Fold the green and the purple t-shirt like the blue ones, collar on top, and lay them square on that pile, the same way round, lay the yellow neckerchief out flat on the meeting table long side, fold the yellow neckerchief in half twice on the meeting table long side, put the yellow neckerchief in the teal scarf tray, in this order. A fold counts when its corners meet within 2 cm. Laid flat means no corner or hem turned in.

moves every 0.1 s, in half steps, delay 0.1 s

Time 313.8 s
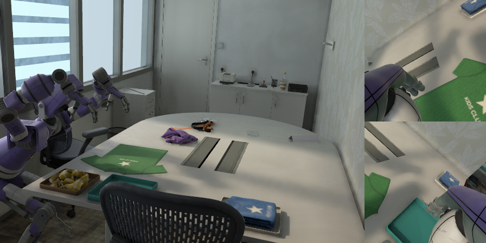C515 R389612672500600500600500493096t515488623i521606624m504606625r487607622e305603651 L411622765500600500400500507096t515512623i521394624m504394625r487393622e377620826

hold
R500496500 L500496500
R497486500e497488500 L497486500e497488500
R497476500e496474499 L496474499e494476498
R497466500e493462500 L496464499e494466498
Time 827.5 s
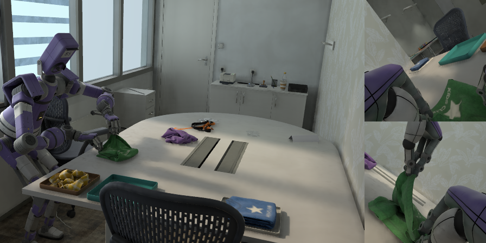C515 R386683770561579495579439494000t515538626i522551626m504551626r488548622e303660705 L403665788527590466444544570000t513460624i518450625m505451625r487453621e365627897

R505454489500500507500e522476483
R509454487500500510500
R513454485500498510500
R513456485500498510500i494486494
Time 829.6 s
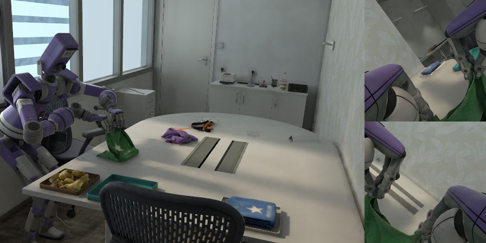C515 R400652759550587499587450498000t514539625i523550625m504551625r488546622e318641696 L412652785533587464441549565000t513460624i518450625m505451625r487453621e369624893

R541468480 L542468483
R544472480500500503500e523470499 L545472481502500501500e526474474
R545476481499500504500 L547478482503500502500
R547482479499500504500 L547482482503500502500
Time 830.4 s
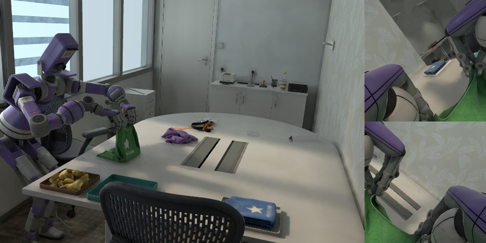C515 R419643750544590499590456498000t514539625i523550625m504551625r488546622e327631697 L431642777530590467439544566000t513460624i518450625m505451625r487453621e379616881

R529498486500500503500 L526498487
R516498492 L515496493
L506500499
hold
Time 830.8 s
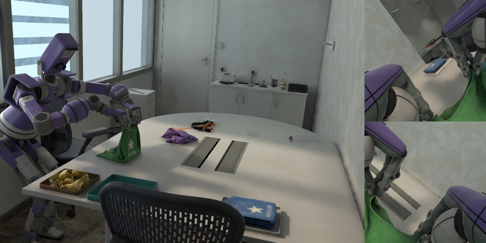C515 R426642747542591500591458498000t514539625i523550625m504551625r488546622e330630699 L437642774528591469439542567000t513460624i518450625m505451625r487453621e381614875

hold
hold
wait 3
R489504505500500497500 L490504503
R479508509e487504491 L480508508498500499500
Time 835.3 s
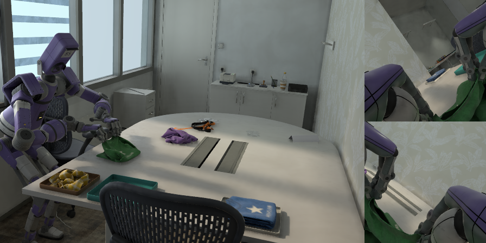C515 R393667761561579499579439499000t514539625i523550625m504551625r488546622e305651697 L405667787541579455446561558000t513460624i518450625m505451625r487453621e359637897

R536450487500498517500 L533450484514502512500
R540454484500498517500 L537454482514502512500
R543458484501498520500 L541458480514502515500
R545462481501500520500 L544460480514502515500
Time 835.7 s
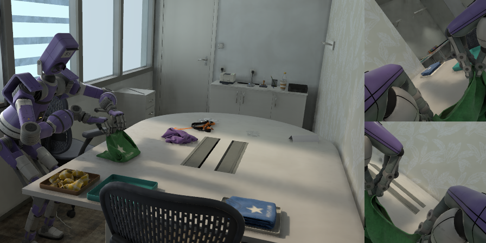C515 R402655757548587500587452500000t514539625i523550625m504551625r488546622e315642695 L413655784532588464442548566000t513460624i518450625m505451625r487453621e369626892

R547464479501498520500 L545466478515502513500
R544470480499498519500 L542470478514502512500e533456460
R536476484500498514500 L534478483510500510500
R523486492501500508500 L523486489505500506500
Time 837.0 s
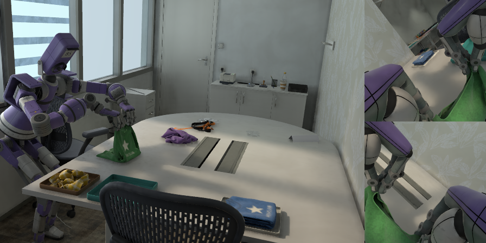C515 R415645751531595500595469502000t514540625i523550625m504551625r488546622e329631697 L427645778520595476438531572000t513460624i518450625m505451625r487453621e382614879

L507504497 B552499502
B554499502
B549499502
B538499502
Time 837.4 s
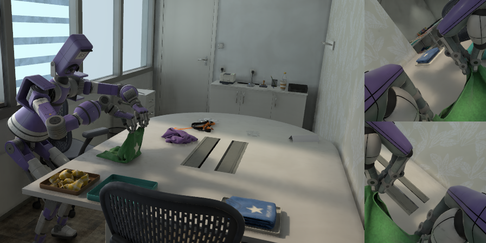C515 R439646745531595501595469502000t514540625i523550625m504551625r488546622e349631691 L450646772520595477437530572000t513460624i518450625m505451625r487453621e401614873

B522500501
hold
hold
R494496501
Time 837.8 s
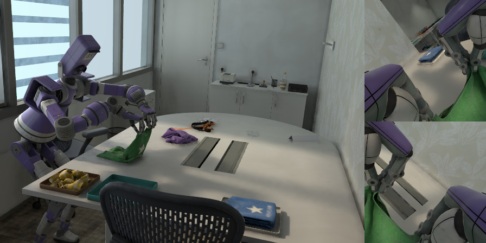C515 R447646743530595501595470502000t514540625i523550625m504551625r488546622e361631688 L458646770520595477437530572000t513460624i518450625m505451625r487453621e412614870

hold
hold
hold
hold
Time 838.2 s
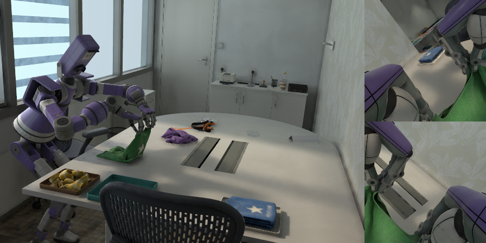C515 R446646743531595501595469502000t514540625i523550625m504551625r488546622e360631688 L458646770520595477437531572000t513460624i518450625m505451625r487453621e411614871

hold
hold
hold
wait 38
R510506493500498503500 L511504495502500501500
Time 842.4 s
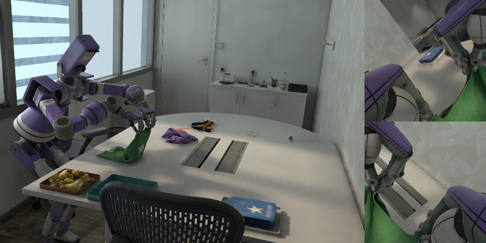C515 R446646743531595501595469502000t514540625i523550625m504551625r488546622e360631688 L458646770520595477437531572000t513460624i518450625m505451625r487453621e411614871

R523512485499498504500 L521510488503498502500
R535516478500496507500 L531516480507498505500
R541520477499494509500 L539520479507498507500
R545522475499494509500i496485493 L543524477505498506500
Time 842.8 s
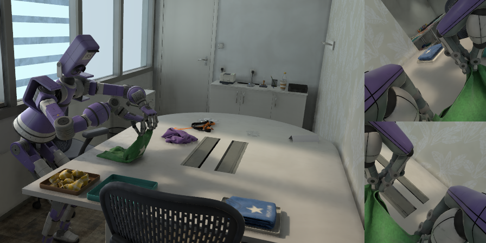C515 R450647741528596501596472504000t514540625i523550625m504551625r488546622e361630688 L461647768519596479436528572000t513460624i518450625m505451625r487453621e413614866

R545526475499496509500 L542526478507498505500
R542528478500496507500 L540528482507498505500
R543530481500496507500m500492497 L542530483505498503500
R542532486498498506500 L542534486505500503500
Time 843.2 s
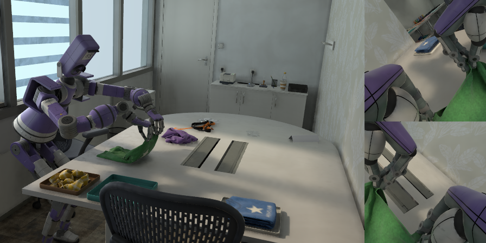C515 R460654735520598502598480508000t514540625i523551626m504551625r488546622e365629692 L471653763514598485434520572000t513460624i518450625m505451626r487453621e416615856

R542534486499500504500 L542538486505500503500
R539536486499500504500 L539538486503500502500
R536540487499498504500 L536540484503502502500e504506453
R534544487499498504500 L535542485503502502500
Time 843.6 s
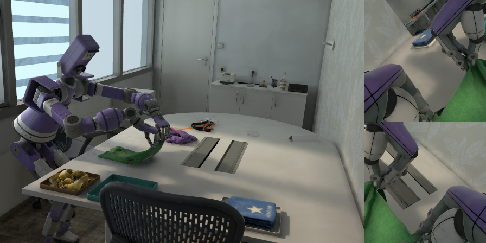C515 R468660732516599501598484509000t513540625i522551626m503551626r488546622e370630697 L479660760511599488433516573000t513460624i518450625m505451626r487453621e417617846

R532546486499500504500 L535540485503500502500
R531544488499500504500 L532544486505500503500
R530546489499498504500 L529546486505502503500
R527546490499498504500 L527548490505502503500
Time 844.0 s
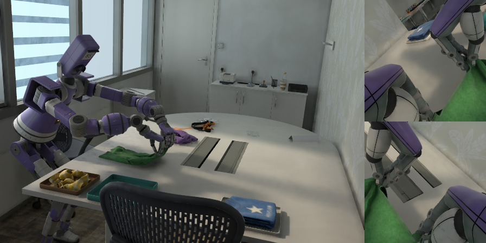C515 R476671729511599501599489511000t513540625i522551626m503551626r488546622e375631704 L487671756507599491434512574000t513460624i518450625m505450626r487453621e417620833

R523546492498500506500 L527548490
R517538493 L520540492504500501500
R511530495499500502500 L510528497504500501500e471488406
R505516496 L502512501e481490440
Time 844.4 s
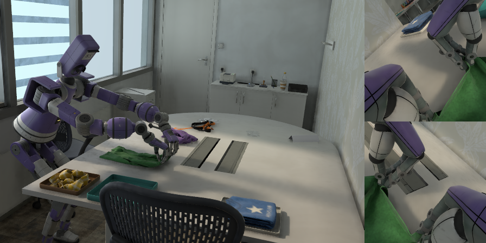C515 R481681727507600501599493511000t513540625i522551626m503551626r488546622e380631713 L492681754505600494435508575000t513460624i518450625m505450626r487453621e413622814

R503504500 L499506502
hold
hold
hold
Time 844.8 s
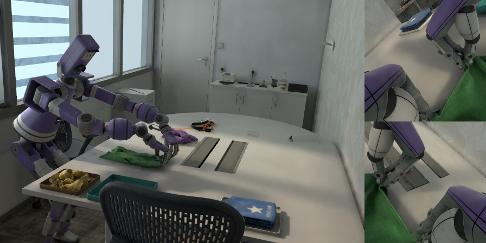C515 R482683726507600501599493512000t513540625i522551626m503551626r488546622e381631715 L492683754505600494435507575000t513460624i518450625m505450626r487453621e410620807

hold
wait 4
Rt504525489i497484493m501493496r500501500 L502498501t505477490m500507496r500499500e508508523
R500500500501498498500t503515494i498493497m501499498r499507500 L500500500498500499500t504487494i502507497m500500498r499494501e514516546
R500498500501498496500t502497498i499508500m501510499r499513500 L500500503497500498500t503504499i502491501m500489500r500489500e512516545
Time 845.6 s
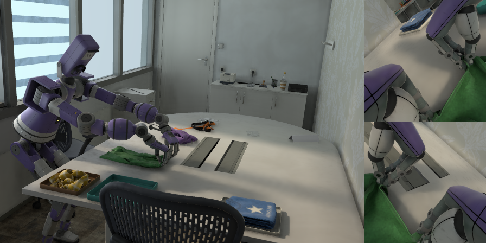C515 R482683726507600501599493512000t513540625i522551626m503551626r488546622e381631714 L492682754505600495435507575000t513460624i518450625m505450626r487453621e411621809

R501498498499500494500t502486500i499517501m501514500r500516500 L499500502495500497500t502514500i502483500m500486499r499478502e509514536
R500500497501500496500t502483500i499517499m500515500r501510499 L499498502495500497500t501517501i502481500m500484500r500484500
R500498500501500496500r501510500 L500498503495500497500t500512501i501489500m500490500r501491499
R500494500502500494500t500495500i500503499m500503500 L502494504495500497500t500504500m500496500r501498499
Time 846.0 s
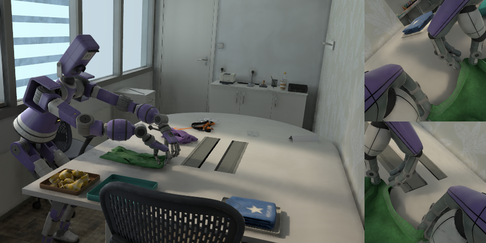C515 R482683726510599501599490512021t515529624i521566626m504565625r487562621e380632713 L492682754507599492435511575020t515471624i521435625m504436625r487433623e413624817

R501488496501500491500e491500479 L503488502493500495500
R499480492500498493500t500501500 L504480505495502494500
R494470491501496496500 L503472510495504497500
R486456482502494497500 L502454521498508499500
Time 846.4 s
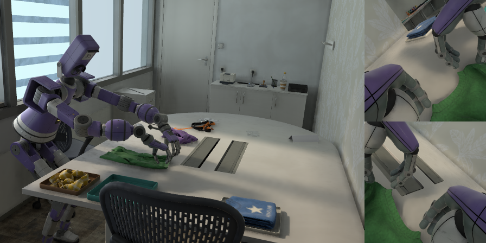C515 R482681725515599501598485512029t515524624i521569625m504568625r488569622e378632709 L493680755510599488435516575028t515475624i521431626m504432625r488431622e415625823

R478444475501490498500 L500442534500512500500
R471442468499486502500 L499438543502514501500
R467448464498484506500 L498444548503516502500
R461448458500482507500 L495448555505516503500
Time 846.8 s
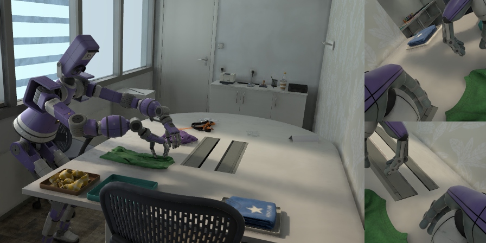C515 R478669720517599503597483520028t515525624i521569625m504568625r488569622e374629701 L493668762511599487442517580028t515475624i521431626m504432625r488431622e417621833

R452450454500482507500 L494454564507518505500e506470543
R444452451497482508500 L494454571505518506500
R443454450497482508500 L491456575505518506500
R448462456500486507500 L490464569505514503500
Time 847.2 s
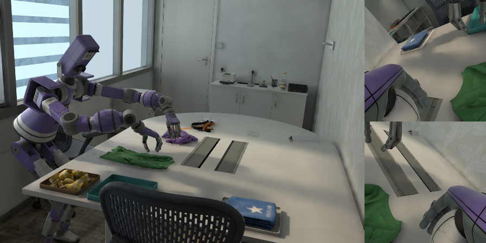C515 R467658711511599503594488533028t515525624i521569625m504568625r488569622e367625691 L492657776506599490452512587028t515475624i521431626m504432625r488431622e418616843

R458476466501490506500 L492474556503510502500
R476488478500494503500 L497486532
hold
hold
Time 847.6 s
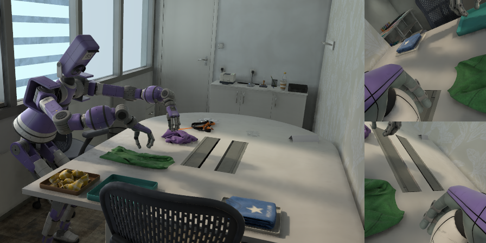C515 R458652703508600503591491540028t515525624i521569625m504568625r488569622e361622685 L491651787504600492459509591028t515475624i521431626m504432625r488431622e417613850

hold
R491502513500504500500t500499500m500501500r500501500 L481502499498498499500t500501501i500499500m500499501r500499500
R482504529500508497500e477504484 L458504497498494499500
R473508542502510494500 L439508496497488498500
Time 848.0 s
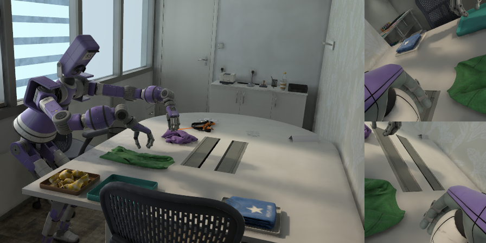C515 R457652704508600504592491539028t515525624i521569625m504568625r488569622e361623685 L489652787504600491459510591029t515475624i521431626m504431625r488431622e417614852

R467510550502512494500 L427510492494486498500e472512578
R466516555502514494500 L424516490492486497500e473508569
R469518554502514494500 L429520486492486497500
R472522554503514495500 L434524483494488498500
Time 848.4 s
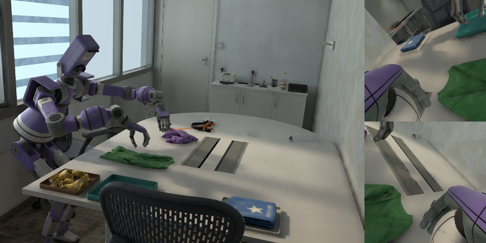C515 R451655715513599503594487530030t515524624i521569625m504569625r488570622e354625681 L474654786508599489450514586030t515476625i521431626m504430626r488430622e412617869

R475524553505514493500 L439526482494488498500
R475528556503514492500 L445526481494486498500
R476528554502514494500 L449528481492486497500
R477532553501516491500 L455532478492486494500
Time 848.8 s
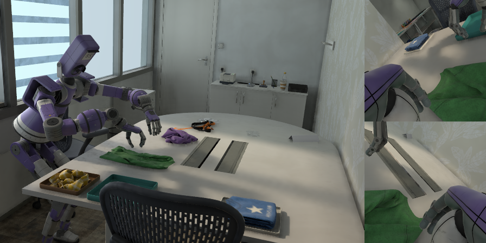C515 R445660727519598503596481520030t515524624i521569625m504569625r488570622e350631681 L461659782512598485442519579030t515476625i521431626m504430626r488430622e408620875

R480534552501520488500 L461534475490486493500
R481540555502520487500 L464538472490486490500
R484544554500520486500 L466542471490488490500
R488538545499516487500 L474538474491490491500
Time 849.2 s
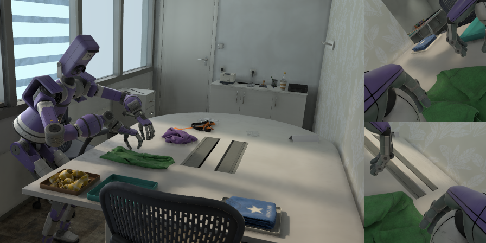C515 R441667738527596501596473506030t515524624i521569625m504569625r488570622e349641686 L452667777519596480435528571030t515476625i521431626m504430626r488430622e405628876

R492526531500512490500 L484530481492492494500
R496516519 L491516489495496497500
R498506506501502498500
hold
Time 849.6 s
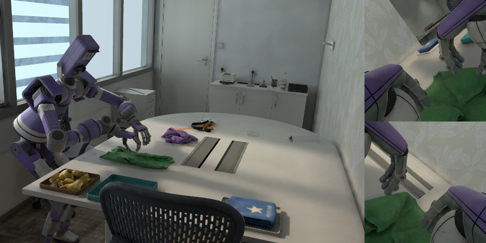C515 R440673746534594499594466497030t515524624i521569625m504569625r488570622e349649692 L448673772525594476433535565030t515476625i521431626m504430626r488430622e402637874

hold
R497504500498504496500t500499500i500501500m500501500r500501500e499500502 L501502506
R496510502499508492500 L501502508498502499500
R492518504499510487500 L503504510498502496500
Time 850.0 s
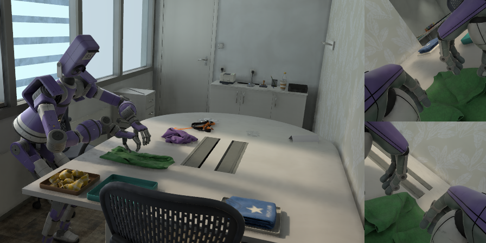C515 R439674746535594498594465496030t515524624i521569625m504569625r488570622e349649692 L448673773525594476433535565030t515476625i521431626m504430626r488430622e402637874

R489522505499512484500 L502504511496502495500
R491524506497514483500 L502504511495502497500
R495524507497516483500 L502504511495502497500
R497524505497514483500 L502506511496504495500
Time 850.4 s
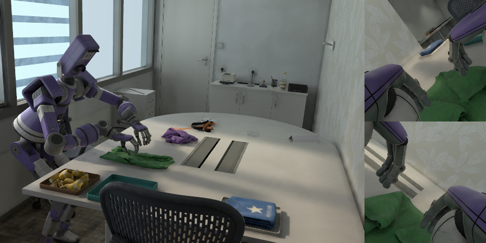C515 R438678746545589494588455488031t515524624i521570625m504570625r488571622e345655695 L449673775527592473435538566030t515476625i521431626m504430626r488430622e400637877

R498524503498512486500 L503506510496502495500
R502524501498512489500 L501506508497500498500
R506524499497512490500 L499508509497500498500
R511516498499508494500 L501504506
